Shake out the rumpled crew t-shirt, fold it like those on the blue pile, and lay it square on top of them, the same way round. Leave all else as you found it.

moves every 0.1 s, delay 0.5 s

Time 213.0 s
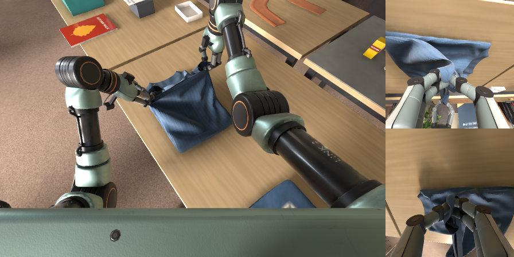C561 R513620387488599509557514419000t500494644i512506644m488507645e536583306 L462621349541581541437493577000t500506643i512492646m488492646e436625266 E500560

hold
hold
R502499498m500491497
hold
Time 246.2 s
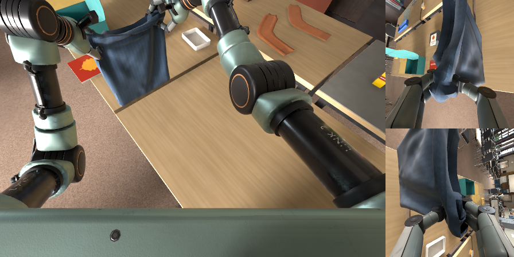C561 R468591406428559535460423549001t500494642i512511645m488512646e533569310 L426590373501573569551559437006t500511644i512487646m488488647e417611285 E500560

hold
hold
hold
hold
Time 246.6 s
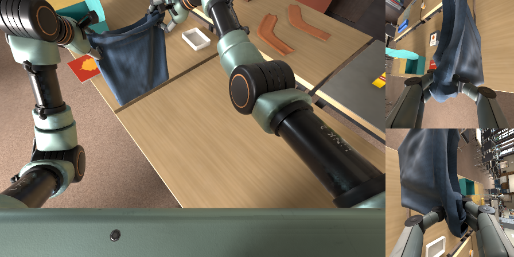C561 R468591406428559535460423549001t500494642i512511645m488512646e533569310 L426590373501573569551559437006t500511644i512487646m488488647e417611285 E500560

hold
hold
hold
hold
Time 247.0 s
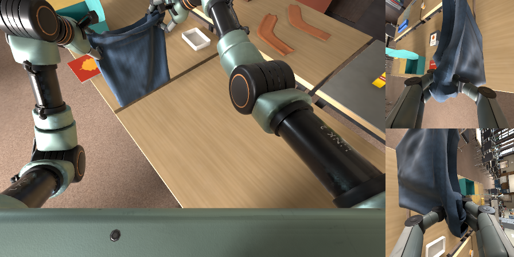C561 R468591406428559535461423549001t500494642i512511645m488512646e533569310 L426590373501573569551559437006t500511644i512487646m488488647e417611285 E500560

hold
hold
hold
hold
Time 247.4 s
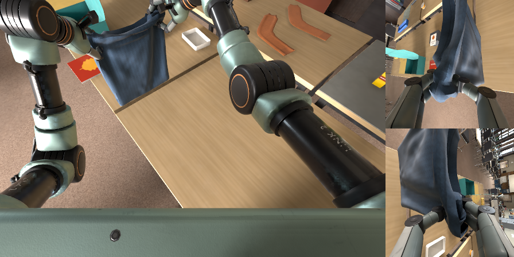C561 R468591406428559535461423549001t500494642i512511645m488512646e533569310 L426590373501573569551559437006t500511644i512487646m488488647e417611285 E500560

hold
hold
hold
hold
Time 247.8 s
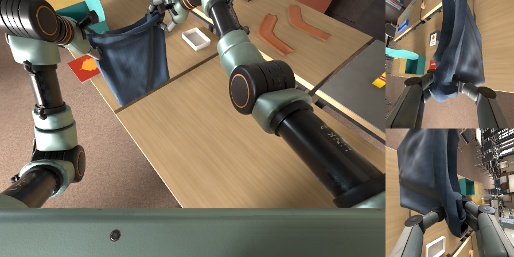C561 R468591406428559535461423549001t500494642i512511645m488512646e533569310 L426590373501573569551559437006t500511644i512487646m488488647e417611285 E500560

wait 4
B497497500
B492493500
B486489500
B481485500
B476481500
L502497497 B471477500
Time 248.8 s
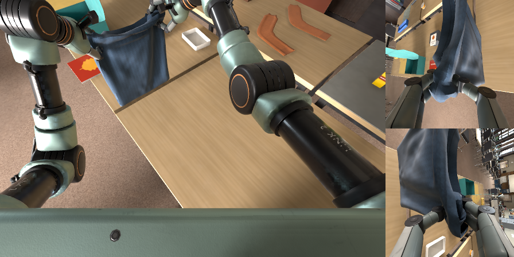C561 R468591406428559535461423549001t500494642i512511645m488512646e533569310 L426590373501573569551559437006t500511644i512487646m488488647e417611285 E500560

B466473500
R502498497 B462470500
B459468501
B456465501
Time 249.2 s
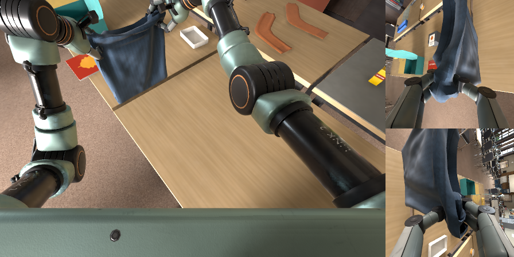C561 R468591406428560535460423549001t500494642i512511645m488512646e533569309 L426591372502573569551559437006t500511644i512487646m488488647e418611284 E500560

B451461500
B449459500
B447457500
B444455500
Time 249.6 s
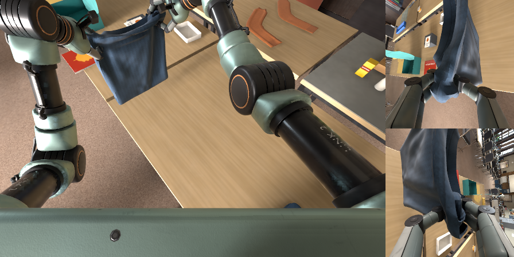C561 R468591406428560535460423549001t500494642i512511645m488512646e533569309 L426590373501573569551559437006t500511644i512487646m488488647e418610284 E500560

B444455500
B442453500
B443455501
B442455501
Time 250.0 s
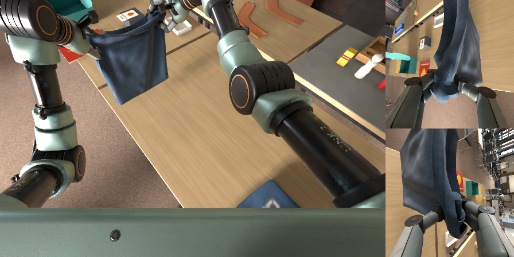C561 R468590406428559535460423549001t500494642i512511645m488512646e533569309 L426590373501573569551559437006t500511644i512487646m488488647e417611285 E500560

B441453500
B444455500
B445456500
B447457500
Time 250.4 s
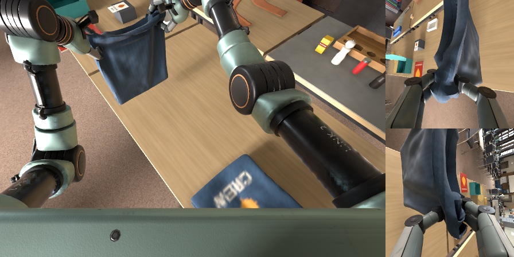C561 R468591406428559535460423549001t500494642i512511645m488512646e535569306 L426590373501573569551559437006t500511644i512487646m488488647e420610281 E500560

B449459500
B452462501
B455465500
B459467500
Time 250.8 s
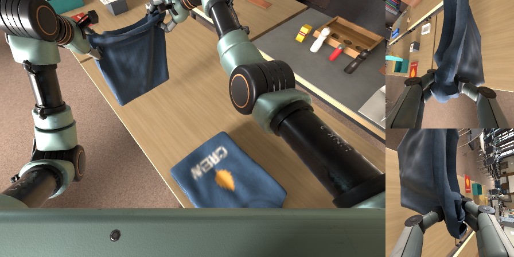C561 R468590406428559536461422549001t500494642i512511645m488512646e533569310 L426590373501572569551559437006t500511644i512487646m488488647e417611285 E500560

B463470500
B467473500
B472477500
B476481500
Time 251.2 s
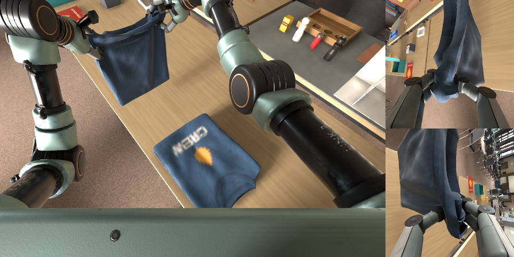C561 R468590406428559536461422549001t500494642i512511645m488512646e532569310 L426590373501573569550559437006t500511644i512487646m488488647e417611285 E500560

B480485501
B486489500
B491493500
hold
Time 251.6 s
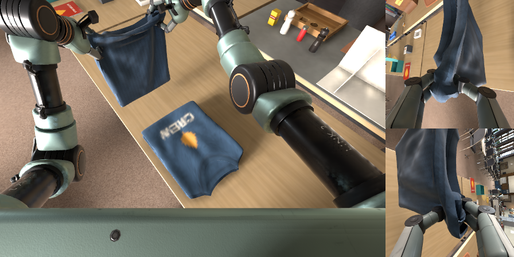C561 R468590407428559536461422549001t500494642i512511645m488512646e534569309 L426590373501572569550559437006t500511644i512487646m488488647e418611284 E500560

hold
hold
hold
hold
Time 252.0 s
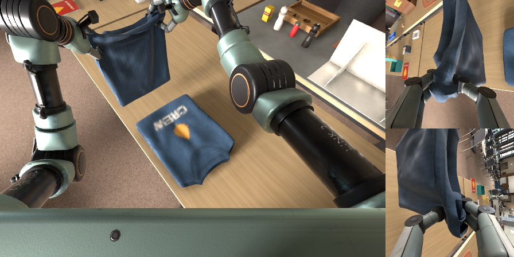C561 R468590407428559536461422549001t500494642i512511645m488512646e533569310 L426590373501572569550559437006t500511644i512487646m488488647e417611285 E500560

hold
hold
hold
hold
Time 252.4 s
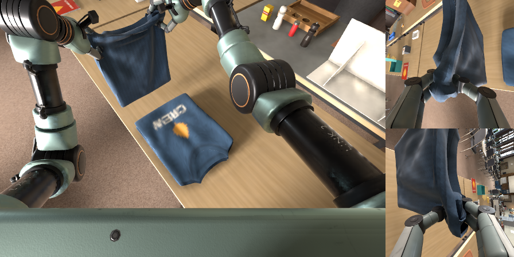C561 R468591406428559535461423549001t500494642i512511645m488512646e533569310 L426590373501573569551559437006t500511644i512487646m488488647e417610285 E500560

hold
hold
hold
hold
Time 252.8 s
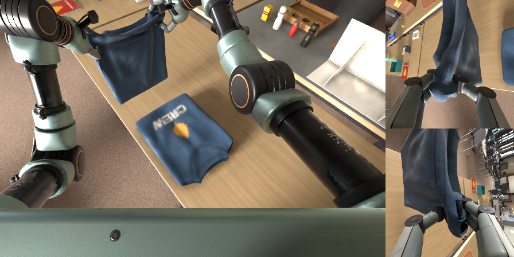C561 R468590406428559536461423549001t500494642i512511645m488512646e533569310 L426590373501572569551559437006t500511644i512487646m488488647e417611285 E500560

hold
hold
hold
hold
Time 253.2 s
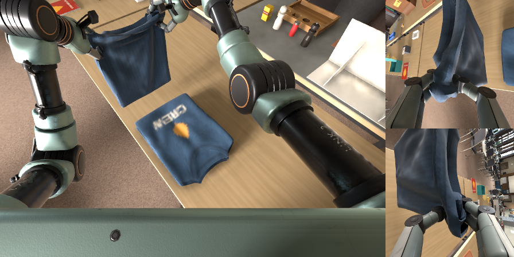C561 R468590406428559535460423549001t500494642i512511645m488512646e533569310 L426590373501573569551559437006t500511644i512487646m488488647e417610285 E500560

hold
hold
hold
hold
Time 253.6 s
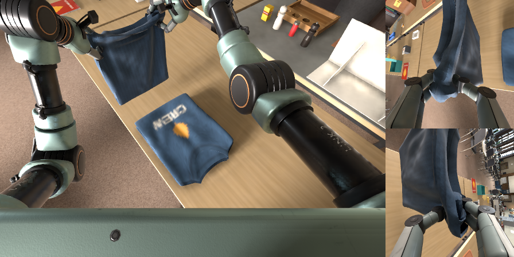C561 R468590406428559535461423549001t500494642i512511645m488512646e533569310 L426590373501573569551559437006t500511644i512487646m488488647e417610285 E500560

hold
B497498500
B488491501
B476481502
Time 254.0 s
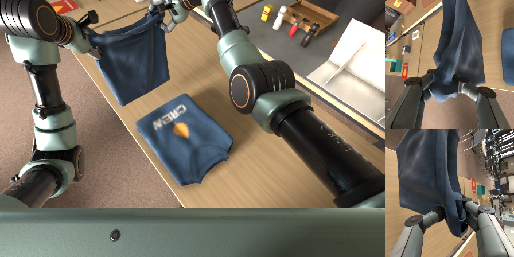C561 R468590406428559535461423549001t500494642i512511645m488512646e533569310 L426590373501573569551559437006t500511644i512487646m488488647e417610285 E500560

B466473503
B463471503
B468475503
B479483502
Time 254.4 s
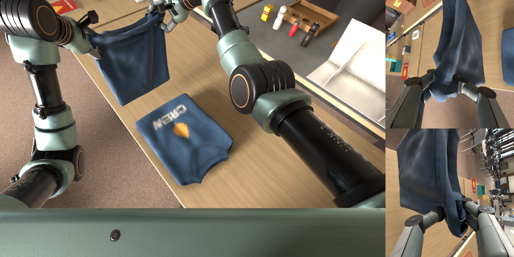C561 R468591406428560535460423549001t500494642i512511645m488512646e533569309 L426590373501573569551559437006t500511644i512487646m488488647e417610284 E500560

hold
hold
hold
hold
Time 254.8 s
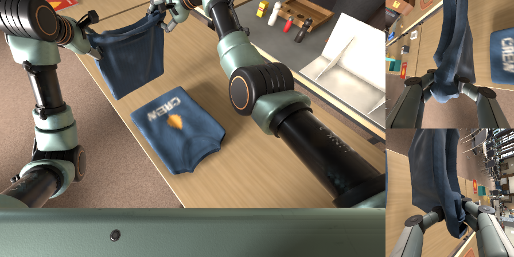C561 R468590406428559536461422549001t500494642i512511645m488512646e533570309 L427590372501572569550559437006t500511644i512487646m488488647e417611285 E500560

hold
hold
hold
hold
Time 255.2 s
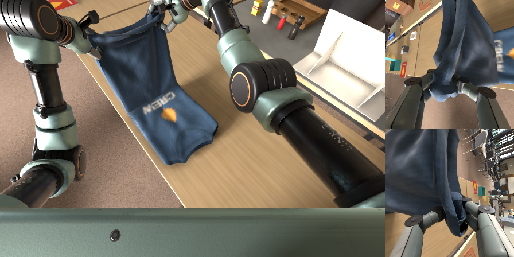C561 R468590407428559536461422549001t500494642i512511645m488512646e532568311 L426590374501573569550559437006t500511644i512487646m488488647e417611286 E500560

hold
hold
hold
hold
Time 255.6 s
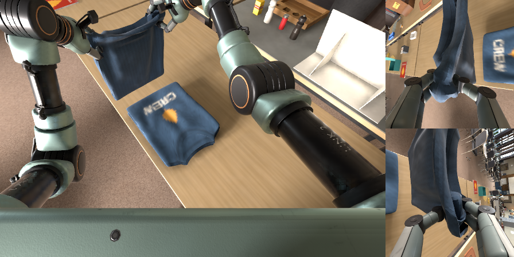C561 R468590406428559536461423549001t500494642i512511645m488512646e533569309 L426590373501572569551559437006t500511644i512487646m488488647e417610285 E500560

hold
hold
hold
hold
